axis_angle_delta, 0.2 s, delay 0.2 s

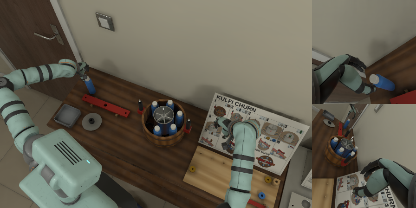R 586 -244 290, 0 1 -100, 48 88 1, 40, tips 12 13 105, 17 65 105, 3 65 105. L 497 510 171, 0 0 -100, -88 -47 0, 48, tips 13 -9 105, 18 -70 105, 4 -70 105. Base. Camera 64 -359 1352, 38 33 -86, 62 -79 -4

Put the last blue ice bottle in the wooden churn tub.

right position: 0.0 0.0 -0.1; rotation: 0.46 0.72 0.51 0.1; gripper: 4.0; thumb: 0.0 0.0 0.0; middle: 0.0 0.0 0.0
left position: 0.1 0.2 -0.1; rotation: -0.06 0.00 1.00 0.9; gripper: 4.9; thumb: 0.0 0.0 0.0; index: 0.0 0.0 0.0; middle: 0.0 0.0 0.0
